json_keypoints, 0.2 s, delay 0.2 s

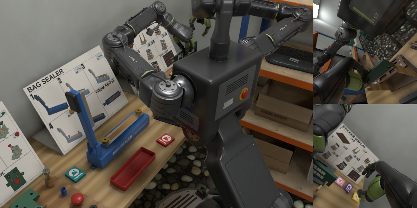R 397 -340 276, 24 -4 -97, 94 26 22, 45, tips 15 17 124, 24 77 125, 6 76 125, -10 40 66, -21 39 59. L 330 -187 253, 0 -38 -92, 97 22 -9, 1, tips 15 -38 125, 24 -52 126, 7 -54 125, -10 -43 56, -22 -41 51. Base. Camera -557 805 946, 59 -54 -60, -67 -74 0
{"right": {"points": [368.3, -335.7, 392.4, 366.9, -348.3, 268.7, 427.6, -331.7, 283.2], "thumb": [14.7, 17.0, 124.3], "index": [24.2, 76.7, 125.4], "middle": [6.0, 76.4, 125.0], "ring": [-9.7, 40.3, 65.6], "little": [-20.9, 38.7, 59.5]}, "left": {"points": [330.3, -140.6, 363.3, 340.6, -184.5, 251.6, 320.4, -189.1, 253.5], "thumb": [15.4, -37.5, 124.5], "index": [24.0, -52.4, 126.2], "middle": [7.2, -54.3, 124.9], "ring": [-10.2, -43.0, 56.0], "little": [-21.9, -41.3, 50.8]}, "base": [0.0, 0.0, 0.000]}

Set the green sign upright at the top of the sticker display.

{"right": {"points": [368.0, -335.8, 392.4, 366.7, -348.4, 268.8, 427.3, -331.8, 283.3], "thumb": [14.7, 16.8, 124.3], "index": [24.1, 76.9, 125.4], "middle": [6.0, 76.3, 125.0], "little": [-20.7, 38.8, 59.6]}, "left": {"points": [330.4, -140.6, 361.2, 339.7, -182.5, 248.6, 320.3, -186.8, 250.4], "thumb": [19.1, -55.4, 118.3], "index": [21.3, -41.9, 121.6], "middle": [6.0, -46.5, 120.9], "ring": [-10.5, -42.4, 55.8], "little": [-21.2, -40.5, 51.4]}}
